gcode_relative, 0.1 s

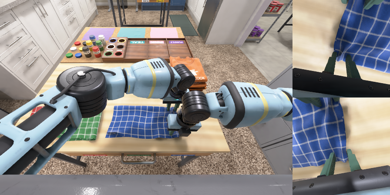R 387 -128 774, 0 7 -100, 0 -100 -7, 32. L 510 -128 774, 1 -1 -100, 0 100 -1, 25. Base. Head 0 53. Camera 198 -1 1270, 61 0 -80, 0 -100 0

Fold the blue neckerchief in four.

T1 G91 G1 X0.0 Y1.5 Z-0.1 A0.6 B0.0 C-0.1 S26.6
T2 G91 G1 X-0.1 Y1.7 Z0.0 A0.3 B0.3 C0.0 S21.3
